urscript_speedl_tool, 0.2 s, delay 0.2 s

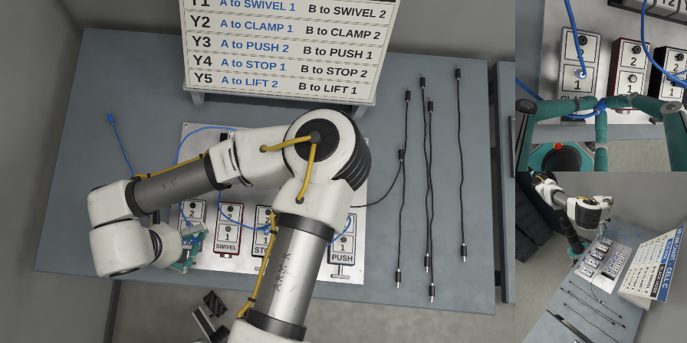R -140 988 95, 27 95 14, 86 -17 -48, 8, tips 0 -11 198, 9 6 198, -8 5 198. Base. Camera 1083, -1 97 24, 100 1 0

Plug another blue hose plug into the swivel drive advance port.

speedl(in_tool([0.040, 0.059, 0.002, 0.29, -0.50, -0.02]), a=5)
rq_move(255)
set_thumb([0.000, 0.000, 0.000])
set_index([0.000, 0.000, 0.000])
set_middle([0.000, 0.000, 0.000])
set_base([0.000, 0.000, 0.00])
